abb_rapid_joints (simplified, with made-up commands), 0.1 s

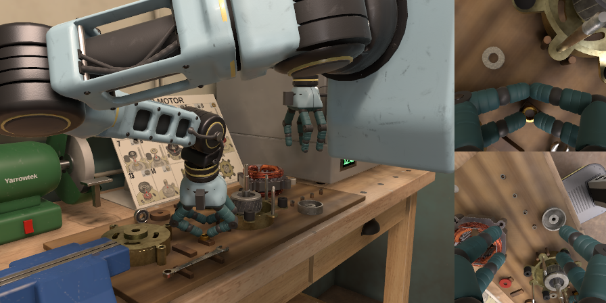R joints 99 72 -98 128 -88 89 86, 377 -252 164, 0 -1 -100, -87 50 -1, 65, tips 19 -40 131, 19 41 131, -19 41 131, -19 -40 131. L joints 75 44 -103 122 -123 60 -55, 394 58 27, 21 -27 -94, -79 -62 0, 0, tips 19 6 109, 19 -7 109, -19 -12 109, -19 12 109. Torso joints 767. Base. Camera -135 573 318, 67 -72 -18, -74 -68 0
T_ROB_R: MoveAbsJ [99.2,71.5,-97.7,128.2,-87.6,89.4,86.4], v10, fine, tool0;
T_ROB_R: g_MoveTo 65.0;
T_ROB_R: Set_thumb [19.0,-40.4,130.8];
T_ROB_R: Set_index [18.6,40.8,130.8];
T_ROB_R: Set_middle [-18.6,40.5,130.9];
T_ROB_R: Set_ring [-18.6,-40.3,131.0];
T_ROB_L: MoveAbsJ [75.3,43.6,-102.5,122.0,-123.1,60.2,-55.4], v10, fine, tool0;
T_ROB_L: g_MoveTo 0.0;
T_ROB_L: Set_thumb [18.5,5.6,109.1];
T_ROB_L: Set_index [18.6,-7.2,109.0];
T_ROB_L: Set_middle [-18.6,-12.1,109.3];
T_ROB_L: Set_ring [-18.6,11.5,109.3];
Set_torso [766.6];
Set_base [0.0,0.0,0.0];

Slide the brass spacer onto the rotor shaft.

T_ROB_R: g_MoveTo 64.9;
T_ROB_R: Set_thumb [19.0,-40.9,130.8];
T_ROB_R: Set_index [18.6,41.3,130.8];
T_ROB_R: Set_middle [-18.6,40.4,130.9];
T_ROB_R: Set_ring [-18.6,-41.2,130.9];
T_ROB_L: MoveAbsJ [76.9,43.7,-101.3,123.3,-121.0,61.8,-55.3], v80, fine, tool0;
T_ROB_L: Set_thumb [18.5,4.2,108.4];
T_ROB_L: Set_index [18.6,-5.0,107.6];
T_ROB_L: Set_middle [-18.6,-8.5,107.9];
T_ROB_L: Set_ring [-18.6,7.7,107.5];
Set_base [0.0,0.1,0.0];
